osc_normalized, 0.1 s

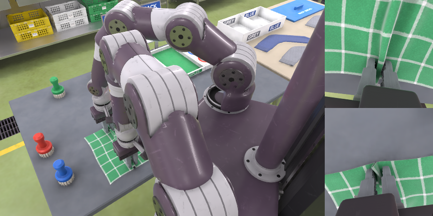R 481 -167 13, 0 0 -100, -57 -82 0, 14. L 323 -56 13, 0 0 -100, -57 -82 0, 14. Base. Camera 49 357 758, 25 -67 -70, -93 -36 1

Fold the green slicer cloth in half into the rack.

[-0.002, -0.007, 0.000, -0.014, 0.007, 0.000, 0.77, 0.000, 0.000, 0.000, 0.000, 0.000, 0.000, 0.76, 0.000, 0.000, 0.000]
